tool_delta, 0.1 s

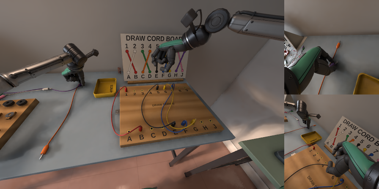R 79 195 371, -27 95 -12, -56 -6 82, 13, tips 17 27 107, 17 68 108, 7 43 75, -10 40 66, -21 39 60. L -335 349 447, 0 100 2, 87 1 -50, 2, tips 15 -35 125, 15 -60 127, 6 -44 74, -10 -40 66, -22 -39 60. Base. Camera 1165, 4 68 73, 100 -6 0

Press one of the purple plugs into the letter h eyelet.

R500500500500500500501t500500500m500500499r500500500l500500500 L500501504499499500498t500497499i501508498m500500499r500500500l500500499 B500500500
